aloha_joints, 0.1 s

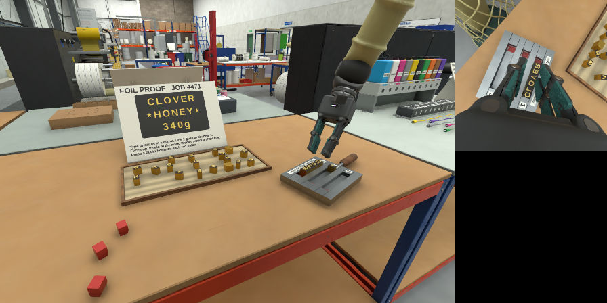R joints 146 33 -24 118 18 -43 29, 508 -440 955, -8 54 -84, 99 14 0, 27. Torso joints 706. Base. Camera 225 105 1210, 72 -55 -43, -61 -80 0
[2.550, 0.576, -0.424, 2.059, 0.319, -0.744, 0.509, 0.24, 0.706, 0.000, 0.000, 0.000]

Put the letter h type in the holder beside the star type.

[2.508, 0.528, -0.350, 2.027, 0.300, -0.780, 0.513, 0.24, 0.706, 0.000, 0.000, 0.000]
